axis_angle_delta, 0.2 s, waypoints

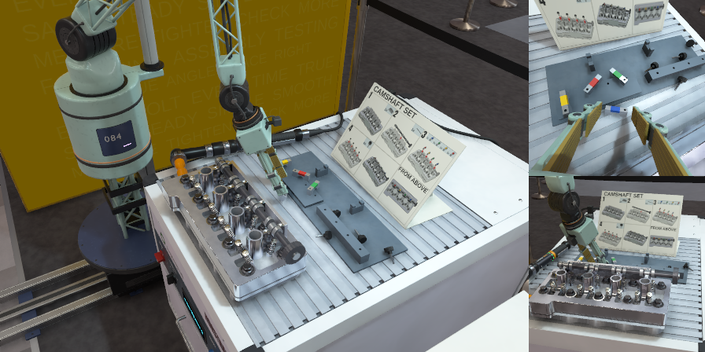R 618 389 65, 22 34 -92, 86 -51 2, 74. Camera 1572 -217 995, -67 39 -63, 50 87 0

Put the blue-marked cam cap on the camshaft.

position: 0.3 0.3 -2.4; rotation: -0.70 0.67 -0.23 2.1
